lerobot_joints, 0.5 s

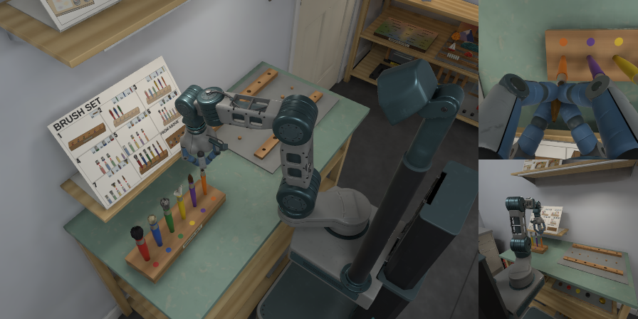R joints -38 19 1 104 13 76 -42, 505 172 219, 0 -6 -100, 68 73 -4, 5, tips 0 -12 156, 10 0 156, 0 12 156, -16 0 157. Torso joints 593. Base. Camera -86 751 1184, 39 -52 -76, -80 -60 0
{"j1.pos": -37.8, "j2.pos": 19.5, "j3.pos": 0.6, "j4.pos": 103.8, "j5.pos": 13.2, "j6.pos": 76.0, "j7.pos": -41.6, "grip.pos": 3, "thumb_x.pos": 0.0, "thumb_y.pos": -12.1, "thumb_z.pos": 155.8, "index_x.pos": 9.7, "index_y.pos": 0.0, "index_z.pos": 155.6, "middle_x.pos": 0.0, "middle_y.pos": 12.4, "middle_z.pos": 156.0, "ring_x.pos": -15.5, "ring_y.pos": 0.0, "ring_z.pos": 156.9, "t1.pos": 592.9, "forward.pos": 0.0, "left.pos": 0.0, "turn_left.pos": 0.0}

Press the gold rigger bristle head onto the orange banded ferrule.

{"j1.pos": -37.8, "j2.pos": 20.0, "j3.pos": 0.9, "j4.pos": 104.7, "j5.pos": 11.3, "j6.pos": 74.6, "j7.pos": -40.2, "grip.pos": 0, "thumb_x.pos": 0.0, "thumb_y.pos": 7.0, "thumb_z.pos": 143.8, "index_x.pos": -20.1, "index_y.pos": 0.0, "index_z.pos": 133.3, "middle_x.pos": -1.0, "middle_y.pos": -19.6, "middle_z.pos": 132.0, "ring_x.pos": 21.4, "ring_y.pos": 1.0, "ring_z.pos": 128.9, "t1.pos": 593.0, "forward.pos": 0.0, "left.pos": 0.1, "turn_left.pos": 0.0}
